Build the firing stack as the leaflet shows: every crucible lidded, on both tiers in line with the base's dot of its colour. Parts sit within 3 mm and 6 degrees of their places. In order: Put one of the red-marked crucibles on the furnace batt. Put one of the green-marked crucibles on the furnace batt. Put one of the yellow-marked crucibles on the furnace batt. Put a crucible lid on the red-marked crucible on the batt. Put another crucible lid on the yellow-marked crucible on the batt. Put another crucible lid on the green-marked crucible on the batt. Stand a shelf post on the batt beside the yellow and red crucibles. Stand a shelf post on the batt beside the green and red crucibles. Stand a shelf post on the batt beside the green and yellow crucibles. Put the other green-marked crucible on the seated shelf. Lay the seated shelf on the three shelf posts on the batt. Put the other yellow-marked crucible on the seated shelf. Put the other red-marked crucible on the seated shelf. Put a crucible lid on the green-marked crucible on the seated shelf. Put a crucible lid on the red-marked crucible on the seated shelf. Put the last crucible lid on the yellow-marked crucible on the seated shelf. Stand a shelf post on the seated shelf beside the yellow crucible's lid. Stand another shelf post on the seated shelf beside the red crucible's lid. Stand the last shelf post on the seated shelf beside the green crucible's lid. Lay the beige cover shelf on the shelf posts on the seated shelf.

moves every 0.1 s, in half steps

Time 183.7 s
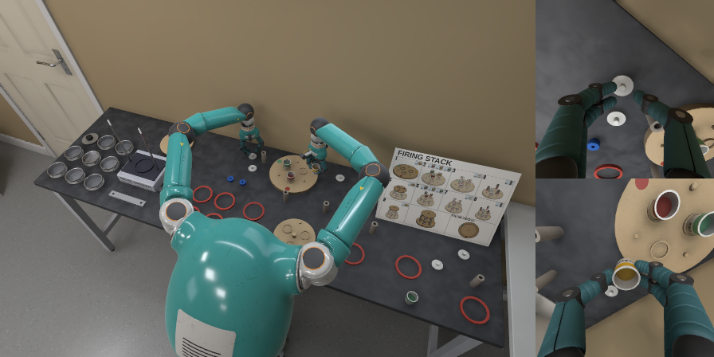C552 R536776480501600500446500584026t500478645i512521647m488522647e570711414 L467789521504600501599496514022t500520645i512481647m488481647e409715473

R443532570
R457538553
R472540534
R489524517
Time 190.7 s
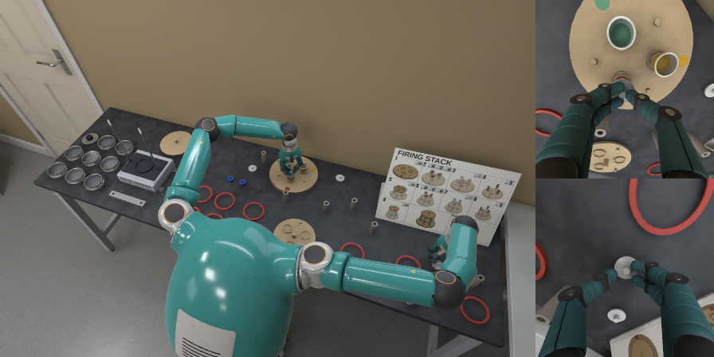C552 R641795377502600496447505585018t500481645i512516646m488517647e597712323 L511781481506600501599493514001t500510646i512492647m488491647e436707468

L498510499
R500500500501500498500i500498500m500498500 L500506500
Ri500499500
Rm500500499
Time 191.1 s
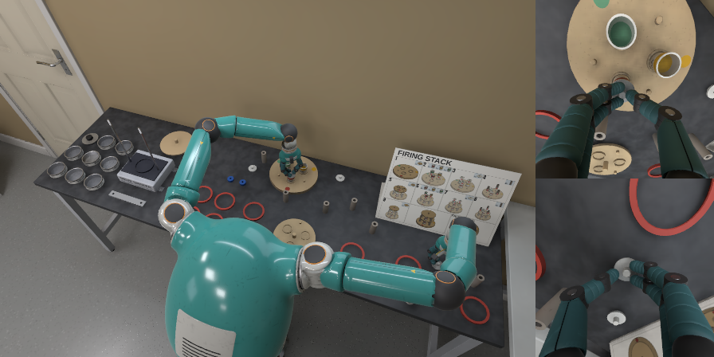C552 R641796377503600496447505585014t500484645i512514646m488514647e597712323 L511782481507600502599493514001t500510646i512492647m488491647e436707468

Ri500501500m500501500
Rt500503500i500496500m500496500 Li500503499
Rt500504500 Lt500500499i500500499m500500499
R500502500t500504500i500495500m500495500 L500498500t500504499i500495499m500496499
Rt500504500i500495500m500495500 Lt500507499i500492499m500493499
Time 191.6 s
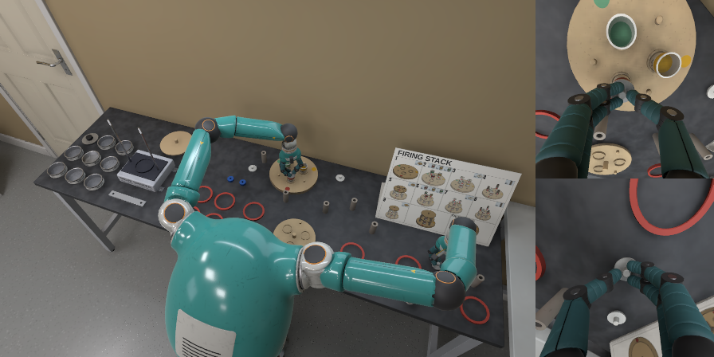C552 R641796377503600496447505585006t500488645i512510646m488510647e597712323 L511782481507600501599493514005t500512645i512490646m488489646e436707468

Rt500504500i500495500m500495500 Lt500507500i500492500m500493500
Rt500502500i500495500m500495500
Ri500499499m500499499 Lt500502500
Rt500502499i500499499
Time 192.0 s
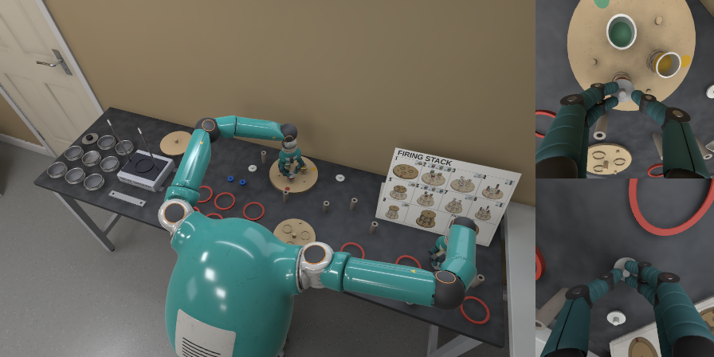C552 R641796377503600496447505585002t500488646i512508647m488508647e597712323 L511782481507600501599493514017t500518645i512483647m488484647e436707468

Rm500499499
hold
Rt500501499
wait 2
R500480500 L500486500
R497456503 L495472503t500502500i500498500m500497500
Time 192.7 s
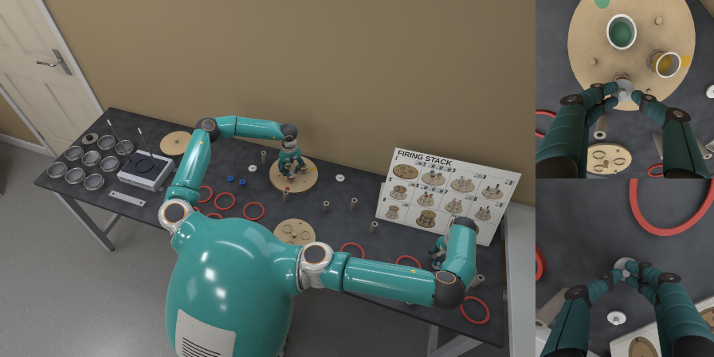C552 R641794377503600496447505585003t500488645i512508646m488508646e597712323 L511781481506600501599493514017t500518645i512483647m488484647e435707468

R482444516 L473466514
R463442537 L447470524i500498500m500498500
R445448556e505504509 L428482535e437484505
R433460567 L419496540499500502500e429490505
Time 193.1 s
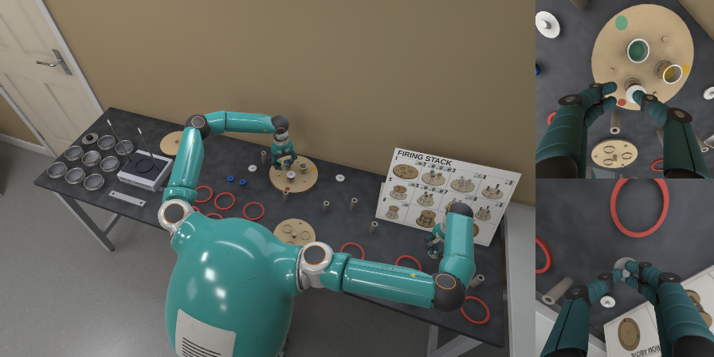C552 R634782385503600496447505585003t500488645i512508646m488508646e597712322 L501775486507600502599493514022t500520645i512481647m488481647e425703469

R428470570 L415506542
R427478572 L415512542
R424482575 L416518540499500502500
R424486575 L420526538
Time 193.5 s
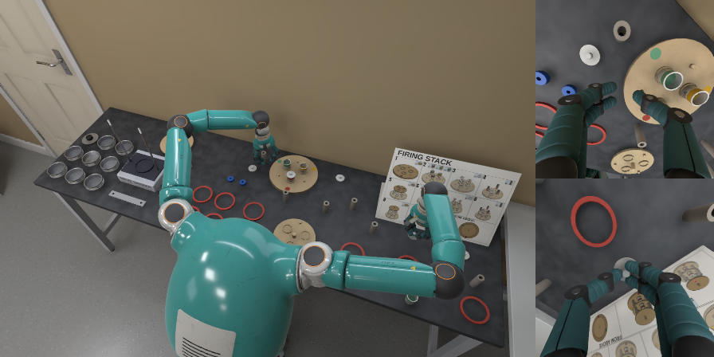C552 R618777401503600496447505585003t500488645i512508646m488508646e600712331 L482777495506600501599494514022t500520645i512481647m488481647e410705470

R424490575 L425536535500500503500
R425492573 L436542531e460514499
R425496573 L457546522
R424498575 L474542513
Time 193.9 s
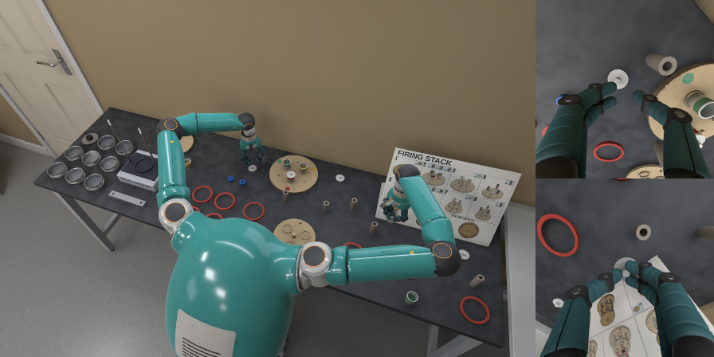C552 R601775417503600496447505585003t500488645i512508646m488508646e602711345 L469786501505600501599495514022t500520645i512481647m488481647e401708470

R424500575e497492583 L488528506
R424500575e492492586
R424498575e486492587
R425500573
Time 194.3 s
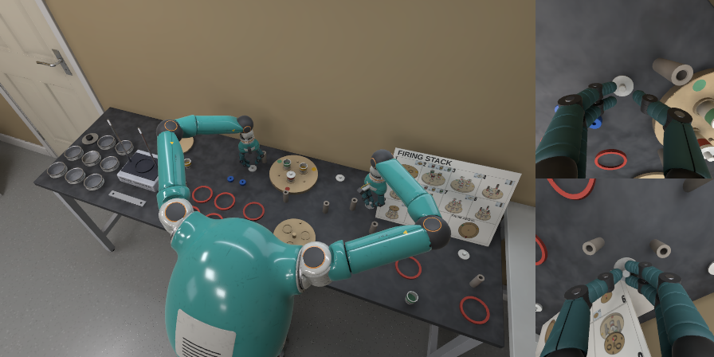C552 R584775434503600496447505585003t500488645i512508646m488508646e600709365 L467789502505600501599495514022t500520645i512481647m488481647e400710470

R424500575
R424500575
R424500575e462496588
R424500575
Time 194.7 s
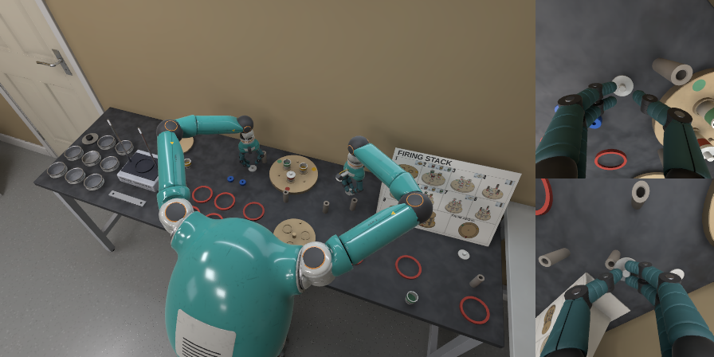C552 R568775451503600496447505585003t500488645i512508646m488508646e594709385 L467789502505600501599495514022t500520645i512481647m488481647e400710470

R425500573
R425500573
R424500575e437504581
R424500575e431502576
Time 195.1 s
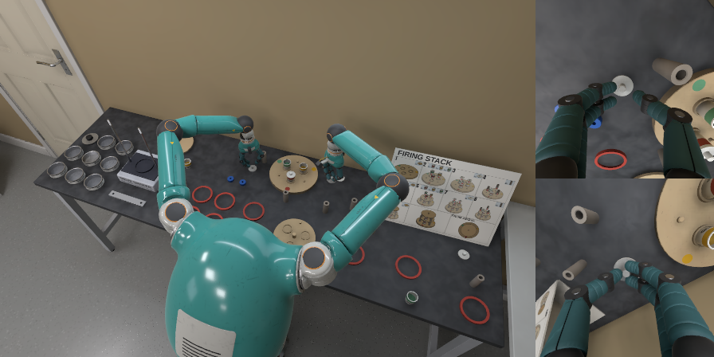C552 R551775467503600496447505585003t500488645i512508646m488508646e581710403 L467789502505600501599495514022t500520645i512481647m488481647e400710470

R422498574e427508572
R424500572e420510567
R427504572e414512562
R433508567
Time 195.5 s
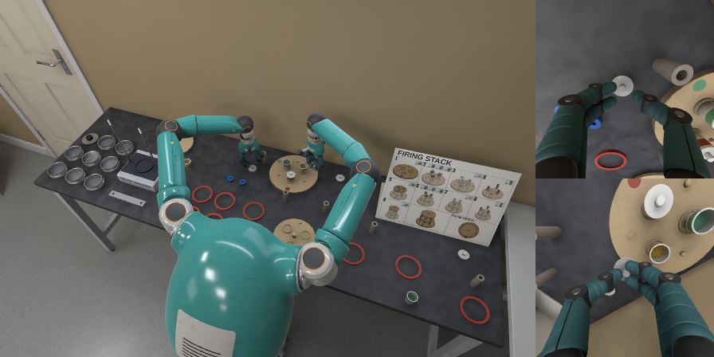C552 R535775484503600496447505585003t500488645i512508646m488508646e563712418 L467789502505600501599495514022t500520645i512481647m488481647e400710470

R446512554
R461520538
R479516519
hold
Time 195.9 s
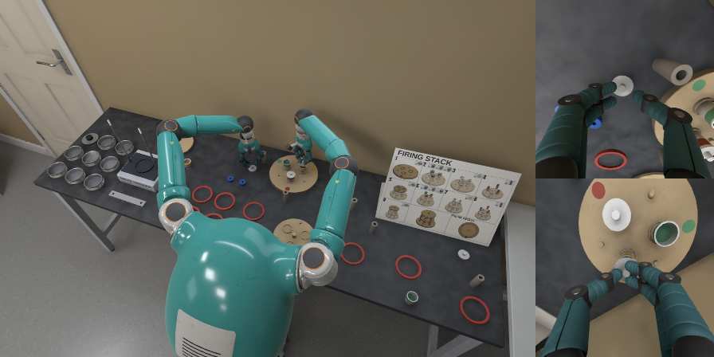C552 R526779492503600496447505585003t500488645i512508646m488508646e551717425 L467789502505600501599495514022t500520645i512481647m488481647e400710470

hold
hold
R503510503502500501500 L500508500499500502500t500496500i500504500m500504500
R503518503 L498518499t500498499i500502499m500502499
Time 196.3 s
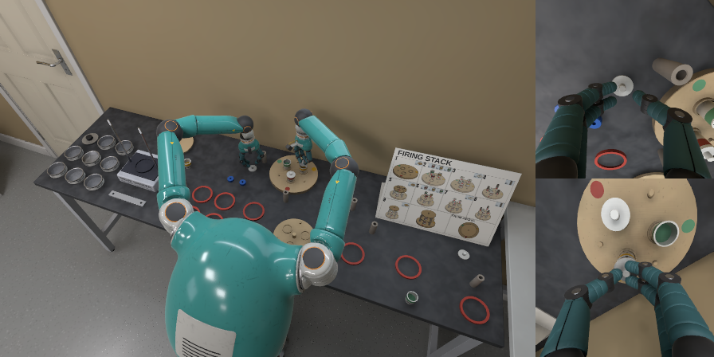C552 R526779492503600497447504585003t500488645i512508646m488508646e552717425 L467790502505600501599495514020t500519645i512482647m488482647e400710470

R503518500 L500526500t500498500i500503500m500503500
R500512500 L500526500t500498500m500502500
R500512500 L500516500i500501500m500501500
R500512500 L500506500t500499500i500501500m500501500
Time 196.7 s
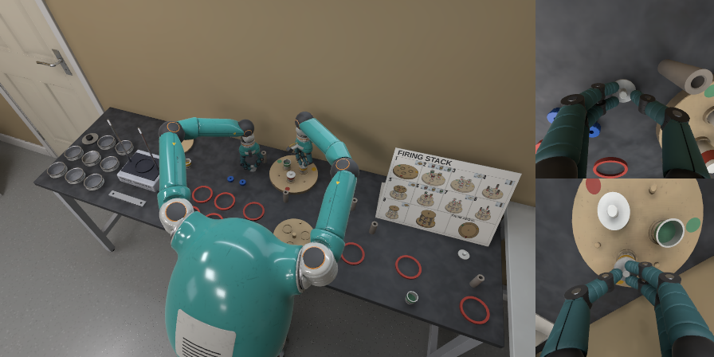C552 R526783493502600497447504585003t500488645i512508646m488508646e552719425 L467794502504600500599496514015t500516645i512484647m488485646e401713471

hold
hold
hold
Rt500501500m500499500 L500502500t500496500i500505500m500505500
R500498500t500499500i500500501m500500501
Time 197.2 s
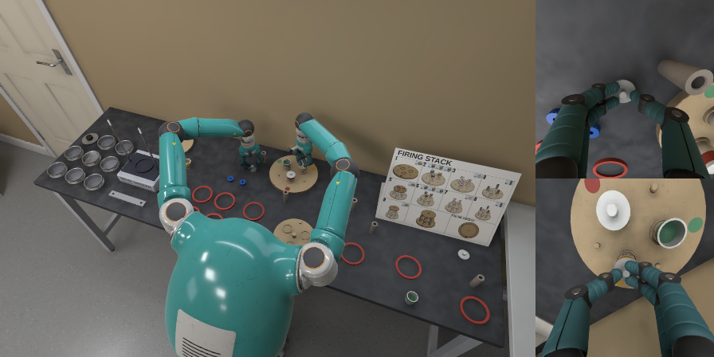C552 R526784493502600497447504585003t500488645i512508646m488508646e552719425 L467795502504600501599496514012t500515645i512486646m488486646e401713471

Rt500498500i500502500m500502500 Lt500496500i500505500m500505500
Rt500497500i500503500m500503500 Lt500496500i500505500m500505500
Rt500496500i500504500m500504500 Lt500498500i500505500m500505500
Rt500496500i500507500m500507500 Lt500501500i500505500m500505500
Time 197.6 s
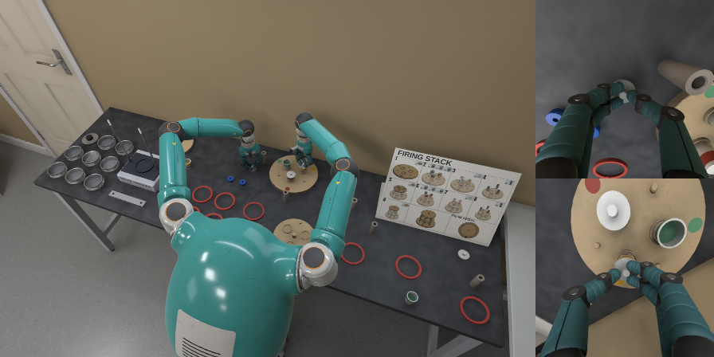C552 R526783492502600497447504585008t500485645i512511647m488510647e552719425 L467795502504600501599496514003t500511645i512492647m488491647e401713471

Lt500498499i500500499m500501499
L500502500t500497499i500500499
Rm500502500 Lt500496499m500501499
Li500501500
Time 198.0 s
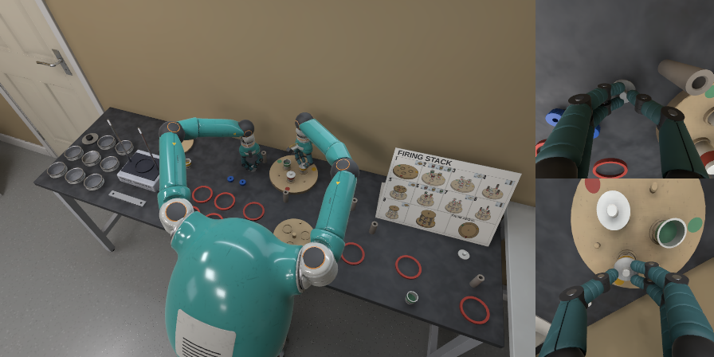C552 R526783493502600497447504585016t500483645i512516647m488516647e552719425 L467795502504600500599496514002t500511645i512492646m488492646e401713471

Li500502500
hold
hold
R500486500 L500480500
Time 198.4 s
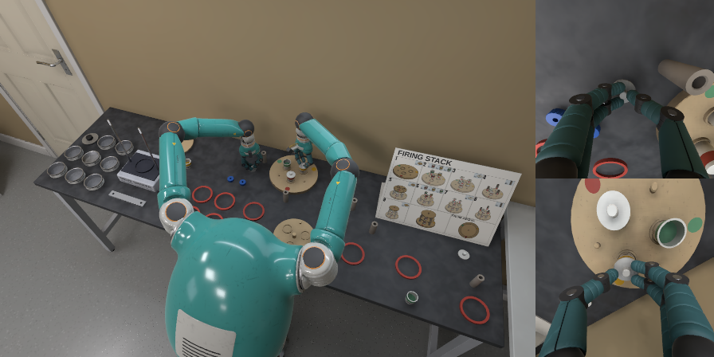C552 R526783493502600497447504585017t500483645i512516647m488516647e552719425 L467795502504600501599496514002t500511645i512493646m488492646e401713471

R505470497t500496500i500504500m500505500 L503456500
R529466480t500490500i500510500m500510500e535472479 L517438498
R558472460502500501500i500509500e568470460 L535434498
R580482446e590478446 L561440498
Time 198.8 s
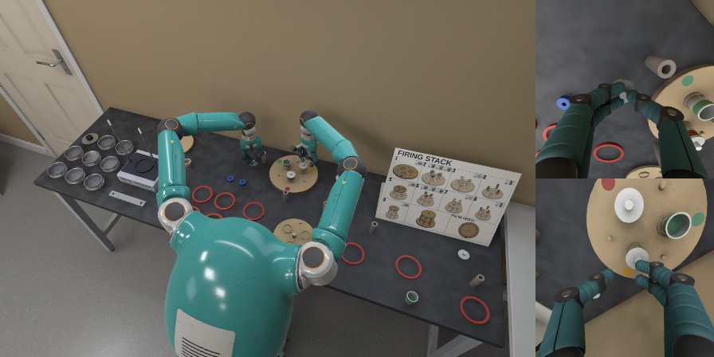C552 R532777488502600498447503585032t500475645i512524647m488524647e560714421 L471783502505600501599495514002t500511645i512492647m488492647e403707470

R587496440e589484438 L578454496
R589496441502500501500 L591462496
R589498438 L595476494e591496499
R590500436500500503500 L597490494e595502494
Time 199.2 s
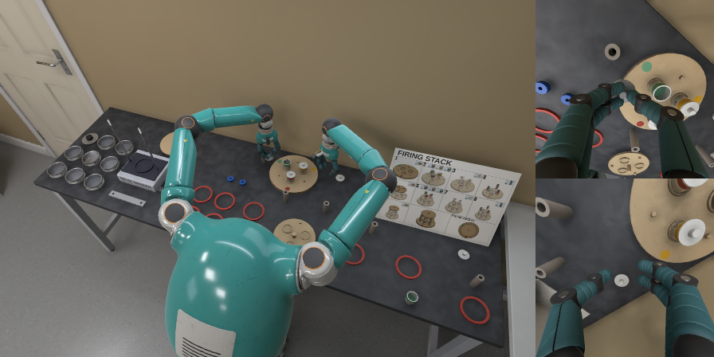C552 R552776475502600499447502585036t500473645i512526647m488526647e579711406 L490775500504600500599496514002t500511645i512492647m488492647e420706470

R590500439 L595500494e593510490
R586502441 L575514494
R578504445500500500500 L549522496
R565510455 L524516499
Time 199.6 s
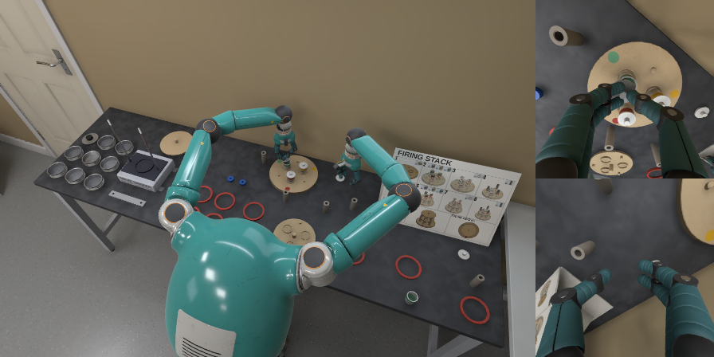C552 R570776461500600500447500585036t500473645i512526647m488526647e591711390 L506777499504600500599496514002t500511645i512492647m488492647e437709469

R548516467 L507504501
R525512482
R507504495500500500500
hold
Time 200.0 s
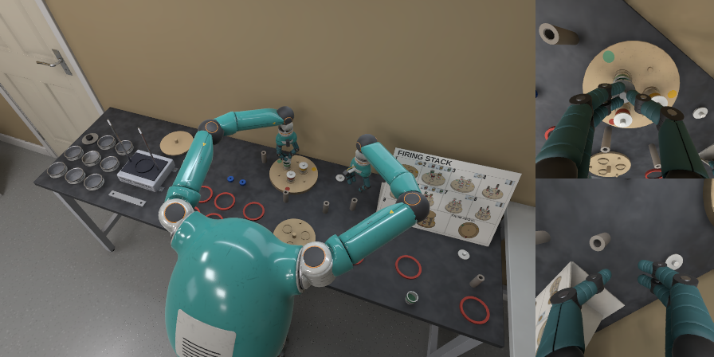C552 R577779457500600500447500585036t500473645i512526647m488526647e594713385 L507777499504600500599496514002t500511645i512492647m488492647e437710468

hold
L500510500
L500520500503500500500
L498520499
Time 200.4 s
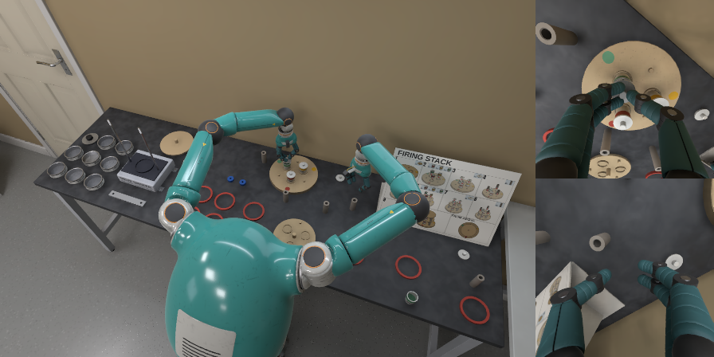C552 R577779457500600500447500585036t500473645i512526647m488526647e594713385 L507780499504600501599496514002t500511645i512492647m488492647e437711469

L498514499
L500512500
L500510500
L500506500
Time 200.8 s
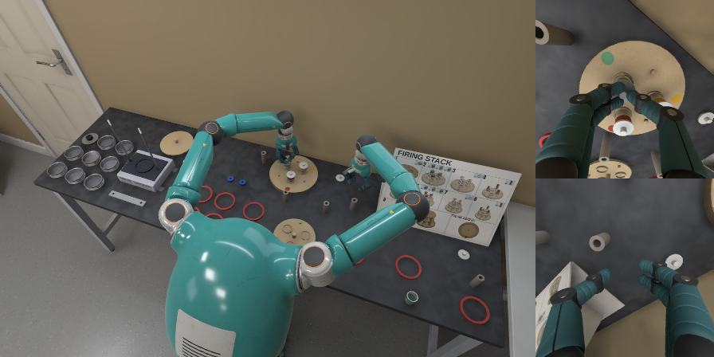C552 R577779457500600500447500585036t500473645i512526647m488526647e594713385 L507782499504600502599495514002t500511645i512493647m488492646e437712469

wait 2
L500502500t500498499i500500499m500501499
L500500500t500502500i500496500m500497500
Lt500505500i500492500m500493500
Lt500506500i500492500m500492500
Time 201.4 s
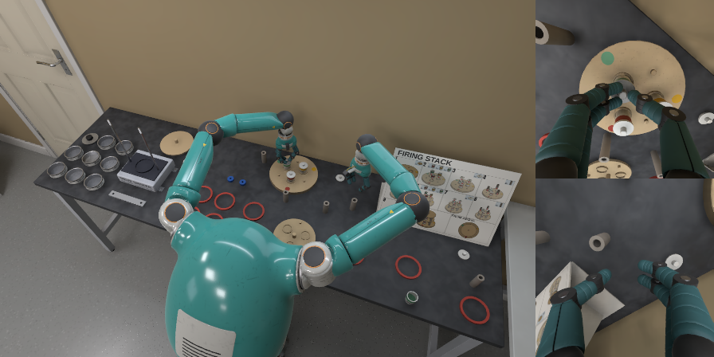C552 R577779457500600500447500585036t500473645i512526647m488526647e594713385 L507782499504600502599495514009t500514645i512488646m488488646e437712469

Lt500505500
hold
hold
hold
R512496479 L500486500
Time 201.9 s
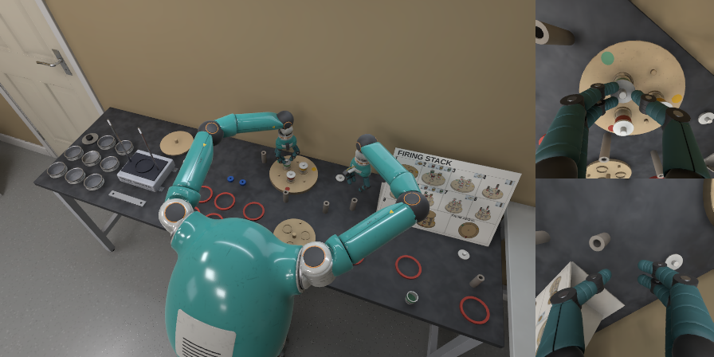C552 R577779457500600500447500585036t500473645i512526647m488526647e594713385 L507782499504600502599495514017t500518645i512484646m488484646e437712469

R525492453 L504472495t500505500i500495500m500495500
R537494429e525488428 L518466471t500509500i500490500m500490500
R545498416 L538470443499500502500
R550500409 L550482425t500505500
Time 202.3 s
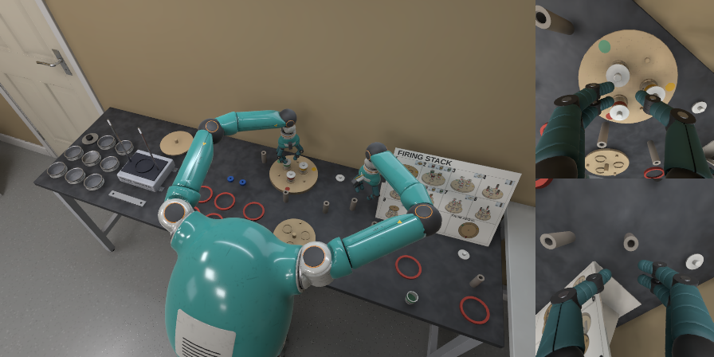C552 R584777443500600500447500585036t500473645i512526647m488526647e599711370 L511776493504600501599496514032t500525645i512476646m488476646e439708467

R551502408 L555492416
R552500411 L555498413499500502500
R553500412 L555500413
R556502414 L555500413499500502500
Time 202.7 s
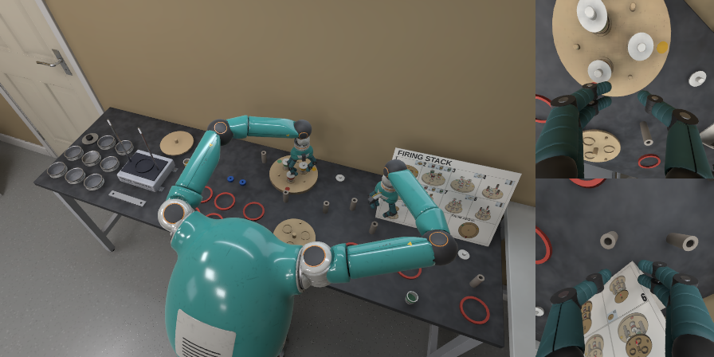C552 R596778423500600500447500585036t500473645i512526647m488526647e602711349 L523775474503600501599497514036t500527645i512474646m488474646e449706463

R559500417 L558500413500500503500e557490464
R562500417 L558500413e561490459
R565500419 L555502413499500502500
R567500423 L553506419
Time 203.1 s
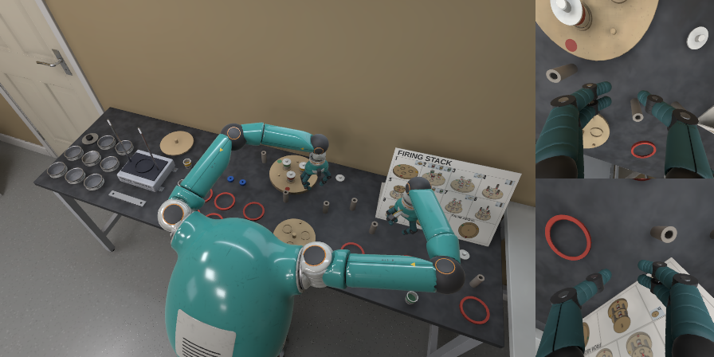C552 R609778404500600500447500585036t500473645i512526647m488526647e599711331 L535775455501600501599499514036t500527645i512474646m488474646e461704455

R570500426 L549512424499500502500
R576500428e485508452 L540520437
R577500431 L528524456
R578500435500500500500 L514518480
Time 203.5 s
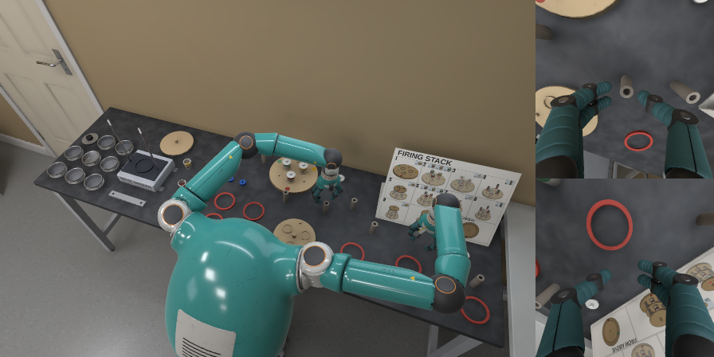C552 R625778388500600500447500585036t500473645i512526647m488526647e596712320 L544779441500600501599500514036t500527645i512474646m488474646e471707447

R580500436 L504506495
R582500440
R585500443 L500500500
R587500444
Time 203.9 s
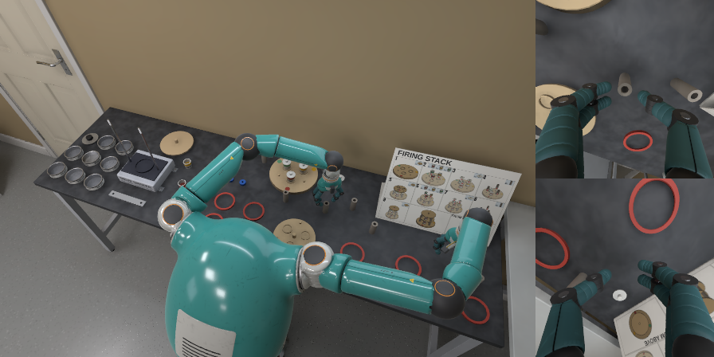C552 R643777374500600500447500585036t500473645i512526647m488526647e595712318 L545780441500600501599500514036t500527645i512474646m488474646e472708447

R587502447
R586504448
R579508453
R563516463
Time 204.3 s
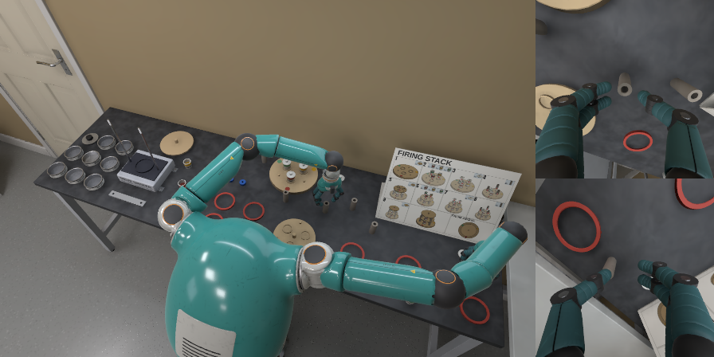C552 R662778363499600500447500585036t500473645i512526647m488526647e598712325 L545780441500600501599500514036t500527645i512474646m488474646e472708447

R546520475
R524512486
R508504496
R501500498
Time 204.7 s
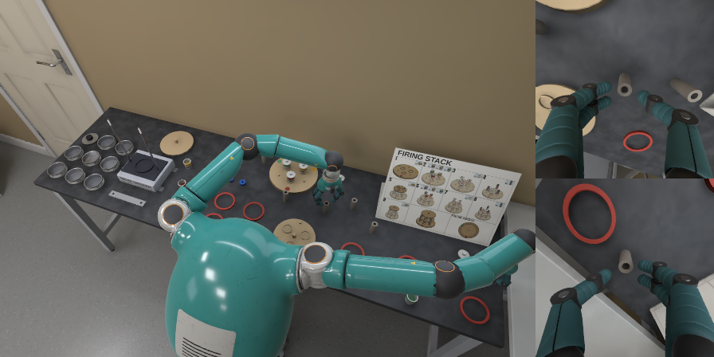C552 R668781359500600500447500585036t500473645i512526647m488526647e600713330 L545780441500600501599500514036t500527645i512474646m488474646e472708447

hold
R498502499t500504500i500495500m500495500 L500504500499500502500t500496500i500504500m500503500
R497518497 L502518501m500504500
R495534496t500501500i500499500m500499500 L503534503i500504500
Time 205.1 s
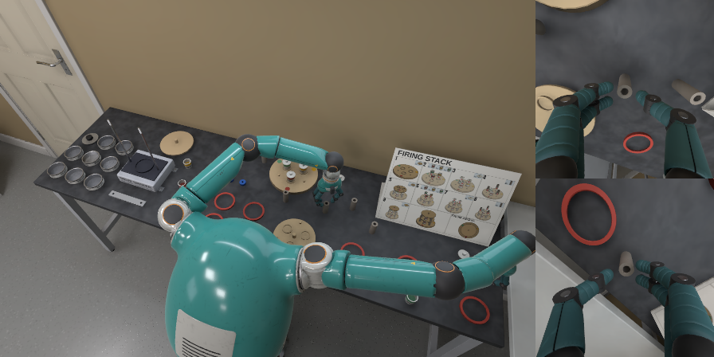C552 R667784359500600500447500585029t500476645i512522647m488522647e600713330 L545782441500600500599500515030t500524645i512477646m488476646e472709447

R497536497t500504499i500497499m500496499 L503538503t500498499i500501500m500501500
R498532499t500503500i500496500m500496500 L502532501t500495499i500503500m500502500
R500518500t500510500i500495500m500495500 L500520500t500496500i500504500m500506500
R500508500t500503501i500496500m500495500 Lt500497501m500510501
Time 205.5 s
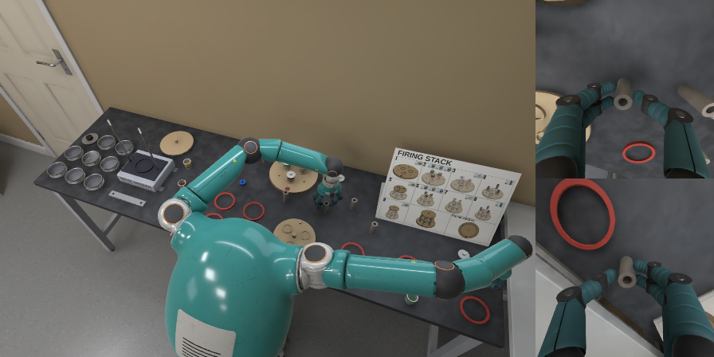C552 R667789359500600500447500585020t500482645i512519647m488518647e600714330 L545788441500600500599500514022t500519645i512480646m488480646e473713447

Rt500504500i500495500m500495500 L500502500t500497501i500504501m500504501
Rt500503500i500495500m500495500 Lt500496500i500504500m500505500
Rt500501500i500499500m500499500 Lt500496500i500505500
Rt500504499i500498499m500498499 Lt500498499i500501499m500503499
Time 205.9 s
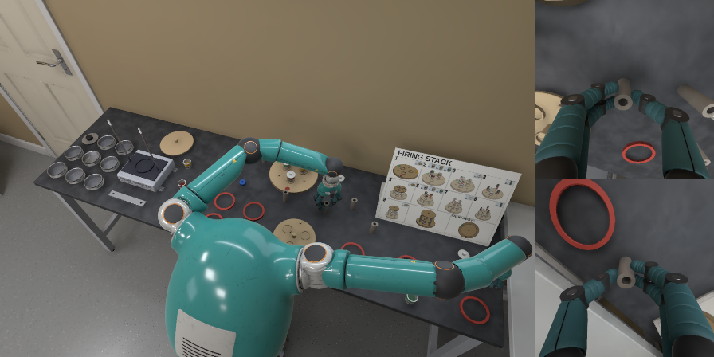C552 R667789359500600500447500585016t500483646i512516647m488516647e600714331 L545788441500600500599500514016t500517646i512484647m488484647e473713447

Rt500505498m500497498 Lt500497498i500501499m500504498
Rt500507498i500496499m500495499
R500496500t500506498m500495499 L500496500t500495499i500503500m500505499
R500478500i500496499 L500478500
